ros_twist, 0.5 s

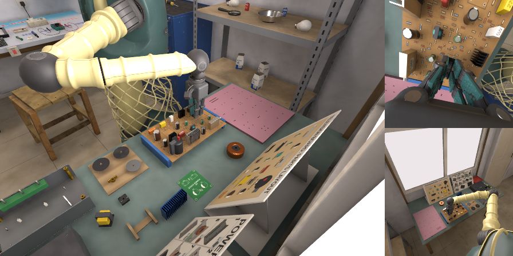R 490 -477 69, 0 0 -100, -84 55 0, 13. Base. Camera 644 -1177 629, -18 71 -68, 97 24 0

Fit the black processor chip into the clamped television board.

twist: {linear: {x: 0.002, y: 0.001, z: -0.020}, angular: {x: 0.00, y: 0.00, z: 0.00}}
gripper: {position: 0.009}
cmd_vel: {linear: {x: 0.000, y: 0.000}, angular: {z: 0.000}}
